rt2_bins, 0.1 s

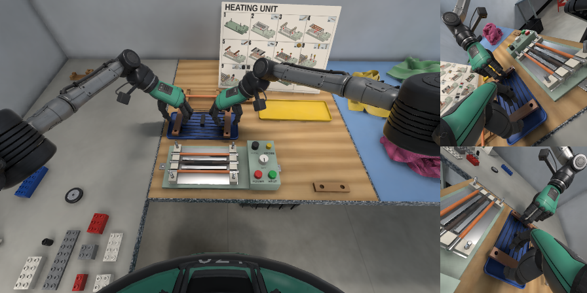R 555 -24 852, 2 -2 -100, 10 99 -2, 38, tips 15 20 125, 24 73 125, 6 75 125, -10 40 66, -22 39 59. L 567 146 854, 3 -1 -100, 9 100 0, 38, tips 15 -20 125, 24 -73 125, 6 -73 125, -10 -41 66, -22 -40 59. Base. Head 0 52. Camera 99 0 1362, 57 0 -82, 0 -100 0

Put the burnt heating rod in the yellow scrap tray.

0 124 128 135 128 128 128 155 128 128 128 128 128 128 128 128 128 128 128 128 128 128 128 124 128 135 128 128 128 153 128 128 128 128 128 128 128 128 128 128 128 128 128 128 128 128 128 128 128 128
